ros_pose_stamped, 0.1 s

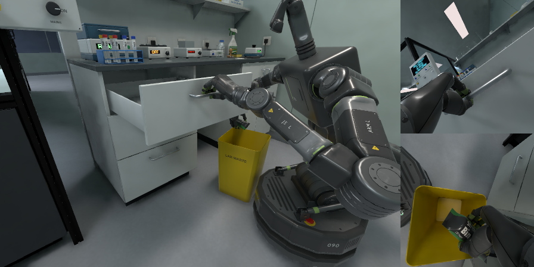R 334 -307 518, -53 -35 -78, 69 36 -63, 44, tips 14 18 124, 21 77 125, 4 77 125, -12 75 122, -27 73 109. L 538 108 795, 58 -62 -53, -37 38 -85, 0, tips 15 -39 124, 21 -50 126, 5 -48 122, -13 -48 122, -28 -55 109. Camera 545 807 950, 4 -91 -42, -100 -5 1
right_pose: {position: {x: 0.3335, y: -0.3071, z: 0.5182}, orientation: {x: -0.479, y: -0.812, z: 0.301, w: 0.147}}
right_gripper: {position: 0.0436}
right_thumb: {thumb_x: 0.0144, thumb_y: 0.0184, thumb_z: 0.1241}
right_index: {index_x: 0.0211, index_y: 0.0769, index_z: 0.1252}
right_middle: {middle_x: 0.0041, middle_y: 0.0771, middle_z: 0.1254}
right_ring: {ring_x: -0.0123, ring_y: 0.0754, ring_z: 0.1216}
right_little: {little_x: -0.0273, little_y: 0.0732, little_z: 0.1093}
left_pose: {position: {x: 0.5384, y: 0.1082, z: 0.7952}, orientation: {x: -0.327, y: 0.811, z: -0.452, w: 0.179}}
left_gripper: {position: 0.0000}
left_thumb: {thumb_x: 0.0152, thumb_y: -0.0388, thumb_z: 0.1240}
left_index: {index_x: 0.0214, index_y: -0.0504, index_z: 0.1257}
left_middle: {middle_x: 0.0048, middle_y: -0.0483, middle_z: 0.1225}
left_ring: {ring_x: -0.0133, ring_y: -0.0484, ring_z: 0.1222}
left_little: {little_x: -0.0281, little_y: -0.0547, little_z: 0.1093}

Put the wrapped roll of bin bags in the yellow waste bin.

right_pose: {position: {x: 0.3342, y: -0.3072, z: 0.5082}, orientation: {x: -0.480, y: -0.811, z: 0.301, w: 0.145}}
right_gripper: {position: 0.0288}
right_thumb: {thumb_x: 0.0150, thumb_y: 0.0513, thumb_z: 0.1142}
right_index: {index_x: 0.0202, index_y: 0.0587, index_z: 0.1210}
right_middle: {middle_x: 0.0040, middle_y: 0.0646, middle_z: 0.1222}
right_ring: {ring_x: -0.0118, ring_y: 0.0696, ring_z: 0.1206}
right_little: {little_x: -0.0272, little_y: 0.0731, little_z: 0.1093}
left_pose: {position: {x: 0.5390, y: 0.1091, z: 0.7970}, orientation: {x: -0.328, y: 0.810, z: -0.453, w: 0.179}}
left_thumb: {thumb_x: 0.0212, thumb_y: -0.0797, thumb_z: 0.1004}
left_index: {index_x: 0.0182, index_y: -0.0268, index_z: 0.1137}
left_middle: {middle_x: 0.0049, middle_y: -0.0434, middle_z: 0.1196}
left_ring: {ring_x: -0.0111, ring_y: -0.0417, ring_z: 0.1191}
left_little: {little_x: -0.0270, little_y: -0.0522, little_z: 0.1085}
